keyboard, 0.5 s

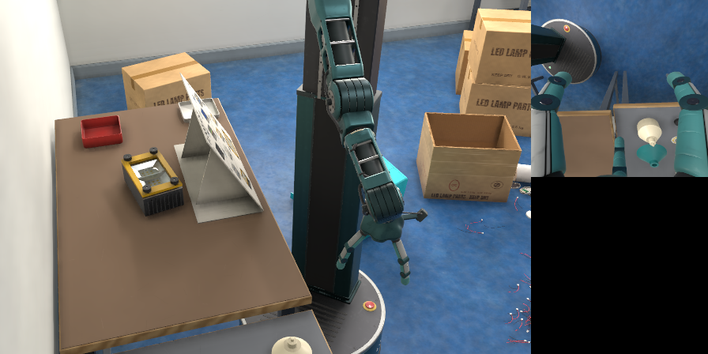R 257 981 1041, -1 100 5, -31 5 -95, 148, tips 0 -84 153, 73 42 153, -73 42 153. Base. Camera 1117, 0 58 81, 100 0 0

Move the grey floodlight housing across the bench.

> a137 f14 s11 k2 q21 l1
